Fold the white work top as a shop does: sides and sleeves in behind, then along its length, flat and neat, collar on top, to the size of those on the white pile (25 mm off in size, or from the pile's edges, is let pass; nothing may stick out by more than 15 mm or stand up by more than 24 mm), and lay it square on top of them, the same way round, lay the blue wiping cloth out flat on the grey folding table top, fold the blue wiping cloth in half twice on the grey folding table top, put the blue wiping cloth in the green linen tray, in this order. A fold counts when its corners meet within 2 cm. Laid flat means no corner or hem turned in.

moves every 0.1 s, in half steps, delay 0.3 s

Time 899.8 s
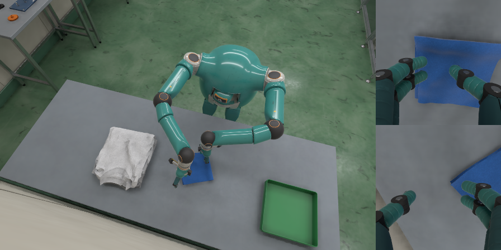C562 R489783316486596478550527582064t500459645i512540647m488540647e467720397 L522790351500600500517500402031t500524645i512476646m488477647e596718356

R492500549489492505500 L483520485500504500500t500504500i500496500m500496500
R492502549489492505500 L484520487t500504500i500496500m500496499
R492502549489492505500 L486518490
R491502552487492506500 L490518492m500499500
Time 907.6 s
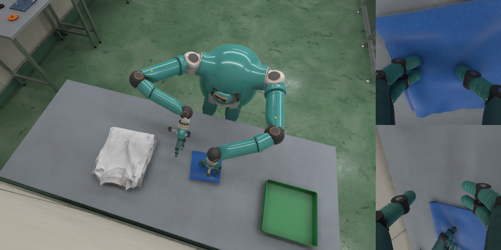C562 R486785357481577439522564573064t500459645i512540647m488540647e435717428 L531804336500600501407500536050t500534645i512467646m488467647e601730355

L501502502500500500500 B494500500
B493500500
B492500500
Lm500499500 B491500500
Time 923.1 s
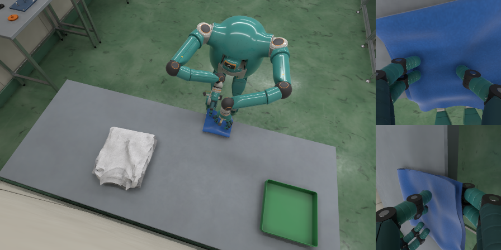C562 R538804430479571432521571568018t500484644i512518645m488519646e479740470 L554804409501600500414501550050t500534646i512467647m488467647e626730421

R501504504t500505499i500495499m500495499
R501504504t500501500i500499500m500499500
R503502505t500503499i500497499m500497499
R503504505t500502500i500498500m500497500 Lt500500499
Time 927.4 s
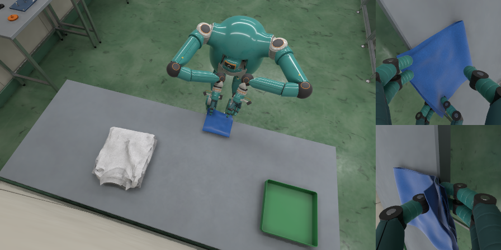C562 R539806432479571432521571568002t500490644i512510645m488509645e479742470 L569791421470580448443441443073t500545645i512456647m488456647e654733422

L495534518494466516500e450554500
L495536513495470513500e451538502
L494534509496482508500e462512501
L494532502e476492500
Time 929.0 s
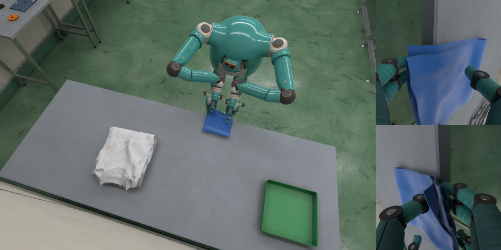C562 R539806432479571432521571568002t500490644i512510645m488509645e479742470 L566808420479571432480429432075t500547645i512455646m488455647e638745422

hold
L498496501t500498500i500502500m500501500
L497492502t500494500i500504500m500504500
L498490504i500505500m500505500
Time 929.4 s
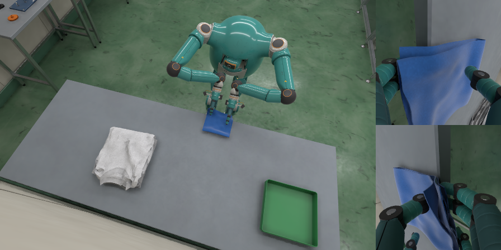C562 R539806432479571432521571568002t500490644i512510645m488509645e479742470 L565808418479571432480429432075t500547645i512455646m488455647e639745422

L501492504t500495500i500505500m500505500
L502492503t500495500i500505500m500505500
L502494503t500495500i500505500m500505500
L501494504t500495500i500505500m500505500
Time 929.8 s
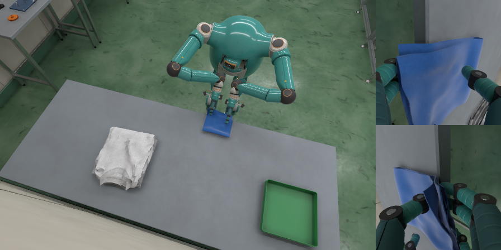C562 R539806432479571432521571568002t500490644i512510645m488509645e479742470 L565806419479571432480429432066t500542645i512459646m488458647e638744422

L502494506t500495500i500505500m500505500
L502496506t500495500i500505500m500505500
L502496503t500495500i500505500m500505500e496492498
L501496504t500495500i500505500m500505500
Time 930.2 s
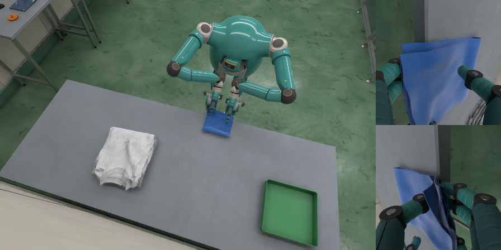C562 R539806432479571432521571568002t500490644i512510645m488509645e479742470 L565805420479571432480429432055t500536645i512464647m488464647e639743422

L501496504t500496500i500505500m500505500
L501496504t500496500i500505500m500506500
L502500506t500495500i500505500m500506500
Li500505500m500506500
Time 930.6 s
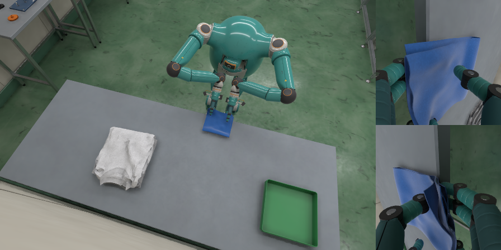C562 R539806432479571432521571568002t500490644i512510645m488509645e479743470 L565804421479571432480429432043t500530645i512470647m488469647e638742421

L502502503t500496500i500505500m500506500
L502502503t500496500i500505500m500506500
L501504504t500496500i500505500m500506500
L501504504t500496500i500505500m500506500
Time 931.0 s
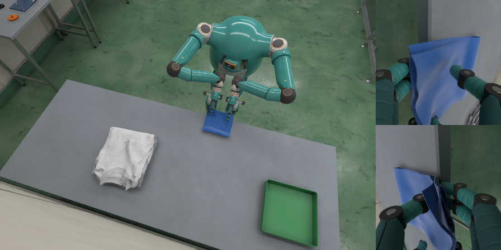C562 R539806432479571432521571568002t500490644i512510645m488509645e479742470 L566804422479571432480429432032t500525645i512476647m488476647e638743421

L501502504t500492500i500505500m500506500
L502502506t500496500i500505500m500506499
L502504506t500496500i500505500m500506499
L502504503t500496500i500505500m500506500
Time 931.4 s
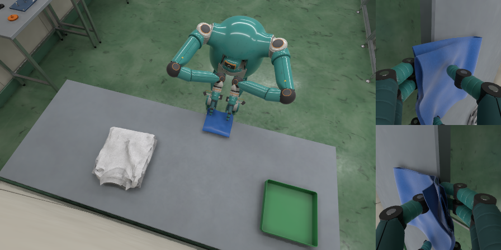C562 R539806432479571432521571568002t500490644i512510645m488509645e479742470 L566804423479571432480429432020t500520645i512481647m488483647e637743421

L501502502t500496500i500505500
Lt500496500i500505500m500505500
Lt500496500i500505500m500506500
Lt500495500i500505500m500506500
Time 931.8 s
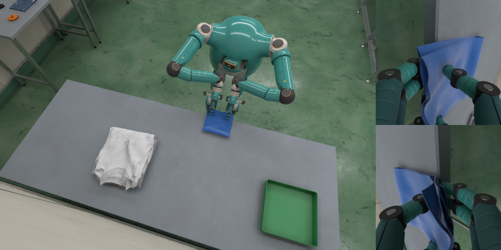C562 R539806432479571432521571568002t500490644i512510645m488509645e479742470 L566805424479571432480429432008t500514645i512487647m488490647e637744421

Lt500495500i500506500m500506500
Lt500498499i500507499m500507499
Li500508499
Lt500493497i500504498m500506497
Lt500489496i500505497m500508496
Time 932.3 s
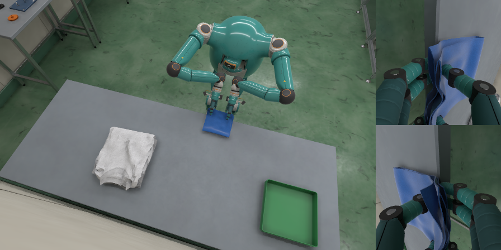C562 R539806432479571432521571568002t500490644i512510645m488509645e479742470 L566805424479571432480429432002t500512647i512492648m488494648e637744421

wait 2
R499492498 L499492498
R501482497503500501500e499480498 L499482498502500499500
R499470496504500499500 L499472496504500499500t500489496i500507497
R498462494503500498500 L498466494504500499500m500509496
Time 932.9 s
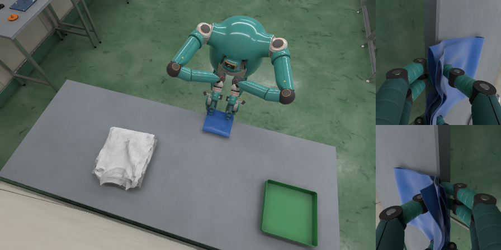C562 R539806432479571432521571568002t500490644i512510645m488509645e479742470 L566805424479571432480429432001t500513647i512493647m488495648e637744421

R498462494506500498500 L497464492506500498500t500488495i500508496
R499462491506500498500 L496462491506500498500t500487494i500509496m500510495
R497460488508500497500e492462506 L497460488508500497500t500486494m500511495e511462498
R495460486508500497500 L498462487508500497500
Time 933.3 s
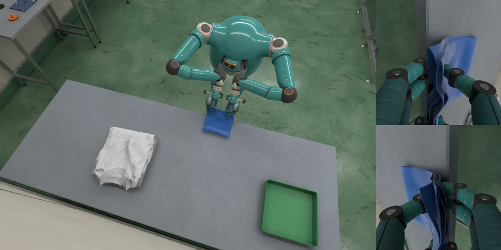C562 R539800432480572434521569569002t500490644i512510645m488509645e478738470 L566800423480572434479431431001t500512647i512493647m488495648e638740421

R494460484508500497500 L495460486508500497500t500486494
R494464484509500496500 L494462484509500496500
R493464483511500498500 L494462480509500496500
R494464480509500499500 L494466480509500499500
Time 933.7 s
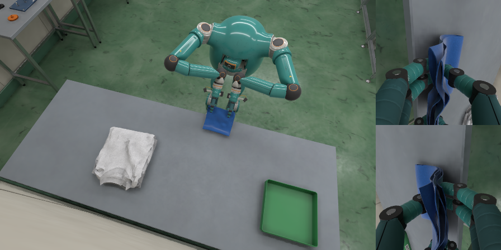C562 R538792429481576438522565573002t500490644i512510645m488509645e477730471 L566791421481576438478435427001t500512647i512493647m488495648e641733421

R494466477508500497500 L493466478509500499500
R492468477508500497500 L492468477508500497500
R492468477508500497500e497472507 L490468475508500497500e502472503
R493468476508500497500 L493470476508500497500
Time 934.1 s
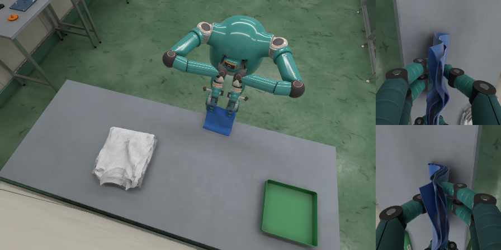C562 R537784426482581443523559577002t500490644i512510645m488509645e475724473 L564783417482580443477441423001t500512647i512493647m488495648e643727421

R495474479508500497500 L495474479508500497500
R495484486506500498500 L495484486506500498500
L497490492
R499496498
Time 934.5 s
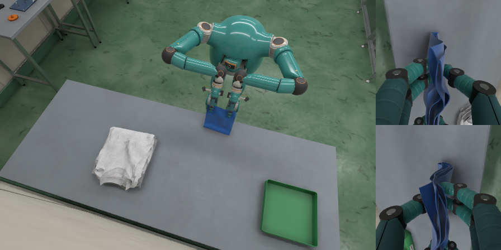C562 R536777421484584448524554580002t500490644i512510645m488509645e474719474 L563776412484584448476446420001t500512647i512493647m488495648e644722422

hold
hold
hold
hold
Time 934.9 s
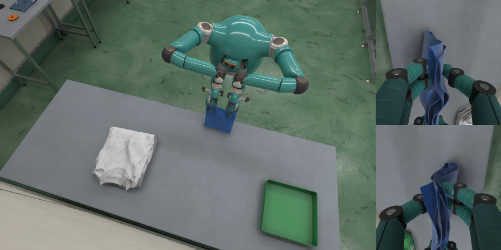C562 R535775419485586451525552582002t500490644i512510645m488509645e474718474 L562774410485586451475448418001t500512647i512493647m488495648e644721422

R497492492502500499500 L498492494502500499500
R496482483 L494482484
R492470474504500499500 L492470474504500499500
R490464468506500498500 L490464468506500498500
R488462465506500498500 L489462462506500498500
R488464460504500499500 L488466460504500499500
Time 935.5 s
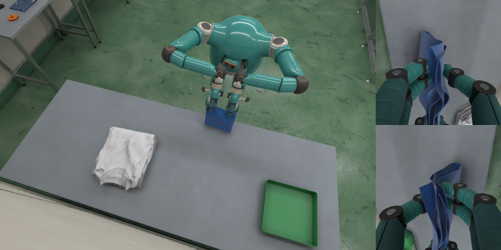C562 R535773417485586451525551582002t500490644i512510645m488509645e474717475 L562772408485586451475449418001t500512647i512493647m488495648e643720422

R488468457 L486466458
R487472456502500499500 L486470458
R486474454 L487474456500500500500
R483476453 L486476454502500499500
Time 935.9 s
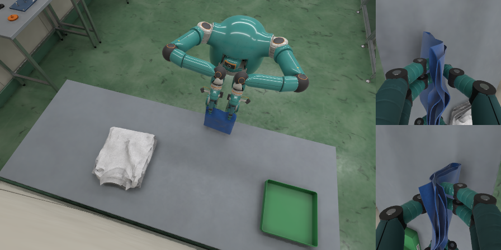C562 R532765410486588455526547584002t500490644i512510645m488509645e476714474 L559765401486588455475453416001t500512647i512493647m488495648e642717422

R485478452500500500500 L483476453
R485478452 L485478452
R485480452500500500500 L485480452
R486484454 L485482452
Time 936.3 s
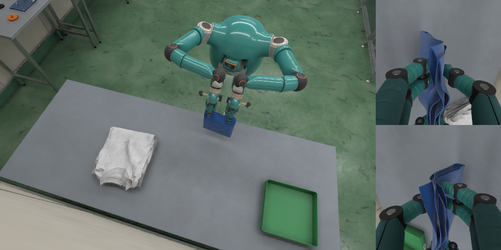C562 R529759400486589456526546585002t500490644i512510645m488509645e479713472 L557759391486589456474454415001t500512647i512493647m488495648e639715422

R485488452 L483488453500500500500
R484490451 L484492451
R485494450 L485494450
R485496450 L484496448
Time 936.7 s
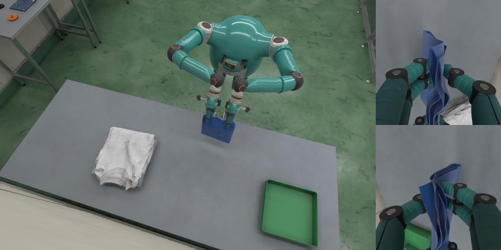C562 R526755390487589457526545585002t500490644i512510645m488509645e483712469 L553755381486589456474454415001t500512647i512493647m488494648e633714423

R484496448 L484496448
R483494446 L483494449
R483494446 L483494449
R484494451 L484496451
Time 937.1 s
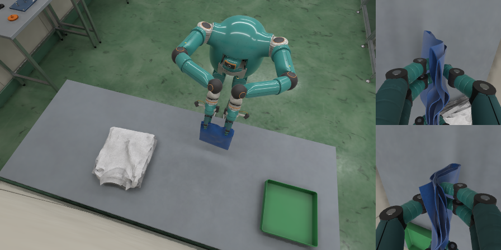C562 R523754379487589457526545585002t500490644i512510645m488509645e490713466 L550753370487589457474455415001t500512647i512493647m488494648e626714423

R486496461 L486496458
R491498472 L490496471
R497498485 L494498484
R499498496
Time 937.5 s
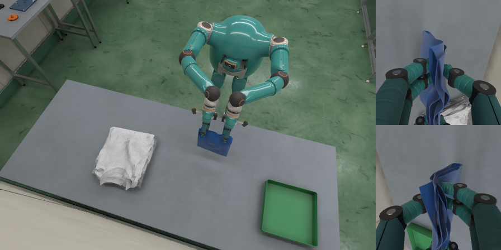C562 R519753368487589457526545585002t500490644i512510645m488509645e500714461 L547752359487589457474455415001t500512647i512493647m488494648e615715426

hold
hold
hold
hold
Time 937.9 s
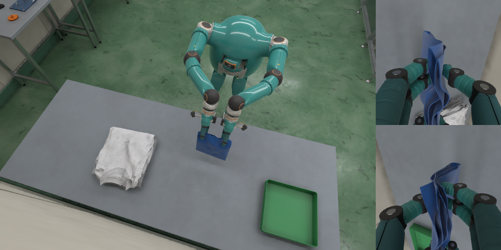C562 R518752364487589456526546585002t500490644i512510645m488509645e505714459 L545752355486589457474454415001t500512647i512493647m488494648e609715427

hold
hold
hold
hold
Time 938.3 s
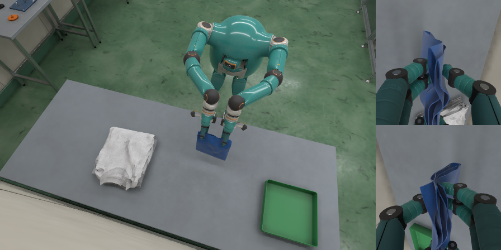C562 R518752364486589456526546585002t500490644i512510645m488509645e505714460 L545752355486589456474454415001t500512647i512493647m488494648e609715427

hold
hold
B501502500
B503505500
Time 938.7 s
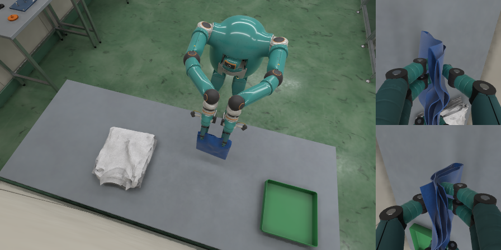C562 R518752364486589456526546585002t500490644i512510645m488509645e505714460 L545752355486589456474454415001t500512647i512493647m488494648e609715427

B505508500
B506511500
B508514500
B509516500
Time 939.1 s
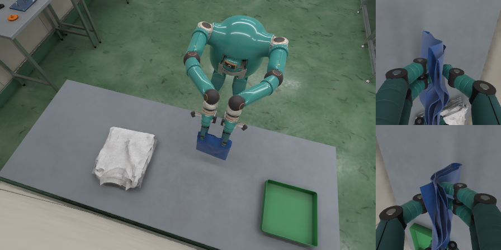C562 R518752363486589456526546585002t500490644i512510645m488509645e505714459 L546752354487589456474454415001t500512647i512493647m488494648e610715427

L502500499 B511519500
B512522501
B514524501
B515526500
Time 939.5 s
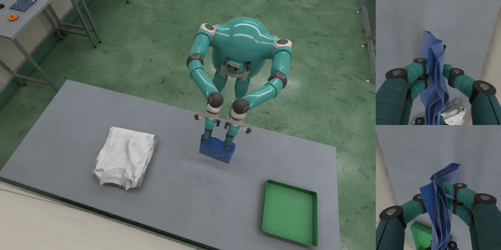C562 R523752358486589456526546585002t500490644i512510645m488509645e510714454 L550752350486589456474454415001t500512647i512493647m488494648e614715422

B516528500
B517530500
B519532500
B520534500
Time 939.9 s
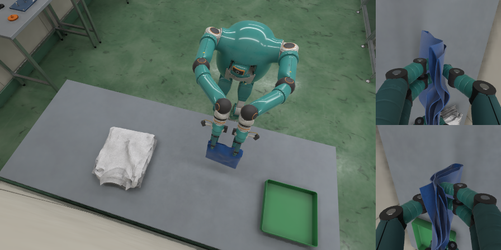C562 R532752350487589456526546585002t500490644i512510645m488509645e518714445 L559752341487589456474454415001t500512647i512493647m488494648e623715413

B520535501
B520537501
B521538500
B522539500
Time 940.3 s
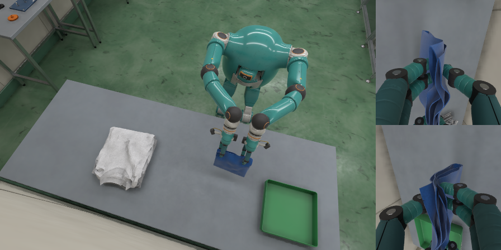C562 R542752338487589456526546585002t500490644i512510645m488509645e529714434 L569752329487589456474454415001t500512647i512493647m488494648e634715402

B523539501
B523539501
B523540500
B523540500
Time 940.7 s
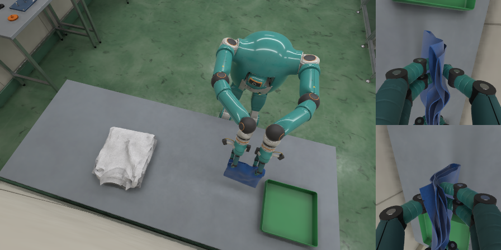C562 R556752325487589456526546585002t500490644i512510645m488509645e542714420 L583752316487589456475454415001t500512647i512493647m488494648e647715388

B523540500
B523540501
B522539501
B522538500
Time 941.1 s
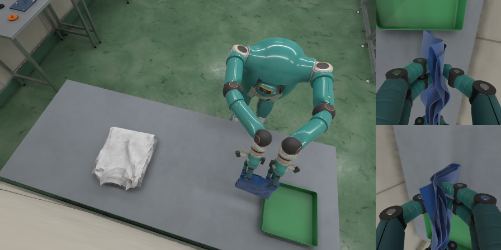C562 R569752310487589456525546585002t500490644i512510645m488509645e556714406 L597752301487589456475454415001t500512647i512493647m488494648e660715374

B521537500
B521536500
B520535501
B519534501
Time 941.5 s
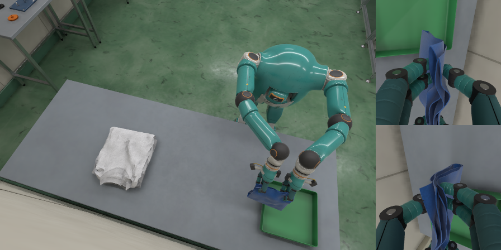C562 R583752295487589456525546585002t500490644i512510645m488509645e569714391 L610752287487589456475454415001t500512647i512493647m488494648e674715360

B518532500
B517529500
B516527500
B514525500
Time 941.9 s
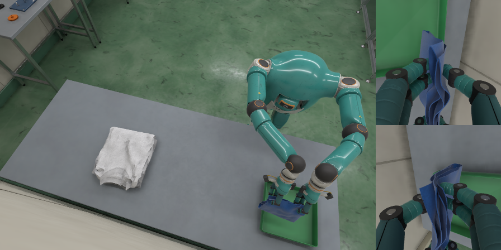C562 R595752283487589456525546585002t500490644i512510645m488509645e581714378 L623752274487589456475454415001t500512647i512493647m488494648e686715347

B513523500
B512521501
B510518501
B509515500
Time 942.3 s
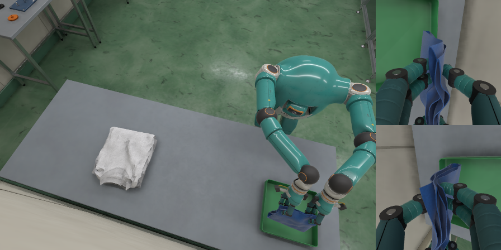C562 R605752273487589456525546585002t500490644i512510645m488509645e591714368 L632752264487589456475454415001t500512647i512493647m488494648e696715337

R498500501 B507512500
B505510500
B504507500
hold
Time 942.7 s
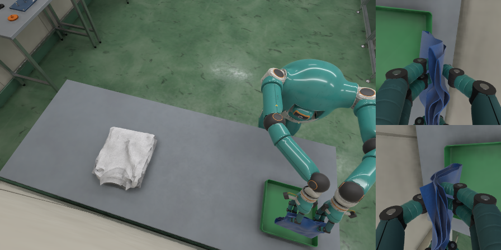C562 R612752266487589456525546585002t500490644i512510645m488509645e597714362 L639752257487589456475454415001t500512647i512493647m488494648e702715330

hold
hold
hold
hold
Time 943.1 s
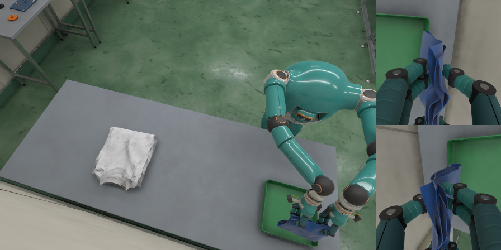C562 R614752263487589456525546585002t500490644i512510645m488509645e600714359 L641752255487589456475454415001t500512647i512493647m488494648e705715328

hold
hold
hold
R500506500 L500506500
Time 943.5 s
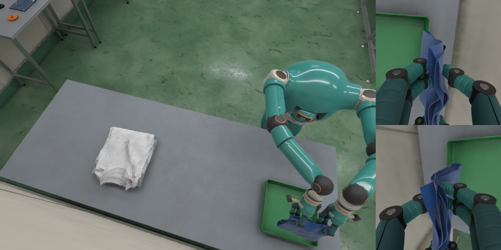C562 R614752263487589456525546585002t500490644i512510645m488509645e600714359 L641752255487589456475454415001t500512647i512493647m488494648e704715328

R500514500 L499514498
R499522498 L499522498
R498526497 L499528498
R498528497 L501530497500502500500
R499530498500502500500 L499530498
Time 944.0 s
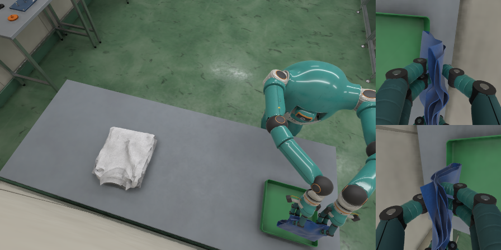C562 R614754263487589456525546585002t500490644i512510645m488509645e599715359 L641753255487589456475454415001t500512647i512493647m488494648e705715328

R499530498 L499530498
R500530500 L497530499
R500528500 L499530498
R498530501 L500530500
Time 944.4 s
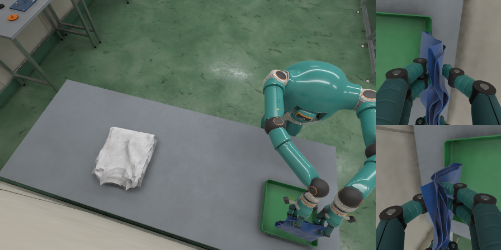C562 R613760263486589456526546585002t500490644i512510645m488509645e598718359 L641759254486589456474454415001t500512647i512493647m488494648e706718327

R499530503 L501530502
R501530504 L501528504
R502528506498500501500 L503526508498500501500
R502528511496500501500 L503526512497500502500
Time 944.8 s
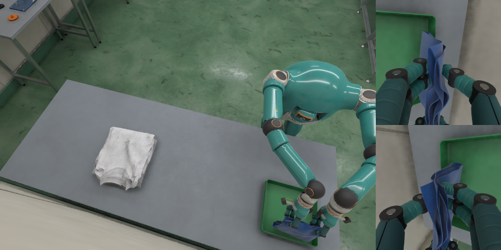C562 R613766263486589456526546585002t500490644i512510645m488509645e597721359 L640766254486589456474454415001t500512647i512493647m488494648e706722326

R505524514496500501500 L505526514497500502500
R505524518496500501500 L504524517494500502500
R506522520494500502500 L508522519
R507520522 L509522520496500501500
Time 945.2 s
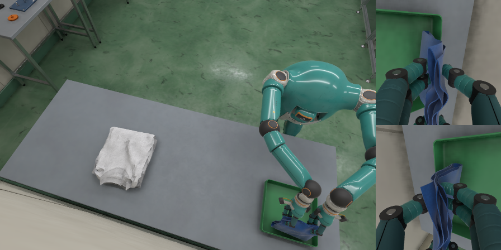C562 R614772264486588455526547584002t500490644i512510645m488509645e593724359 L641772256486588455475453415001t500512647i512493647m488494648e710725325

R507520522497500502500 L507520522497500502500
R506520523496500501500 L507520522497500502500
R506520523496500501500 L507520522496500501500
R507520522497500502500 L506520523496500501500
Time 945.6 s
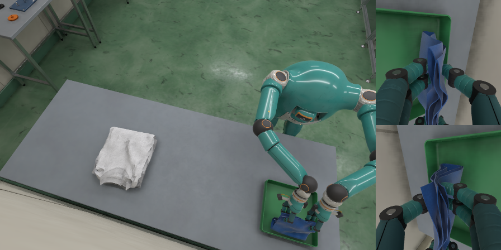C562 R615777268485586452525551582002t500490644i512510645m488509645e587726362 L642777260485586452475449417001t500512647i512493647m488495648e717727323

R507520522 L506520523
R507520522498498501500 L507520522498500501500
R506522520497500499500 L508520519497500502500
R506522520497500499500 L506522520
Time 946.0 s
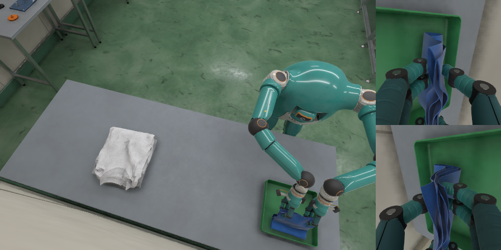C562 R616781273484584449525554581002t500490644i512510645m488509645e583727364 L644781264484584449476447419001t500512647i512493647m488495648e722729322

R507518517498500501500 L506518516
R503510512498500501500 L503512512499500498500
R502506506 L502506506
hold
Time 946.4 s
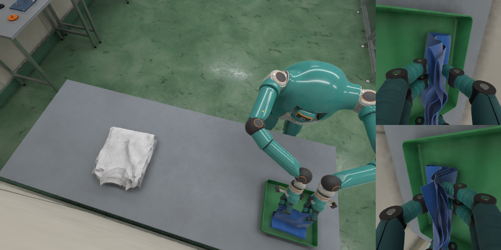C562 R618786277484583447524555580002t500490644i512510645m488509645e579729365 L645786269483583447476445420001t500512647i512493647m488495648e726731322

hold
hold
R501502504 L501502504
R501506509 L501506509498500501500
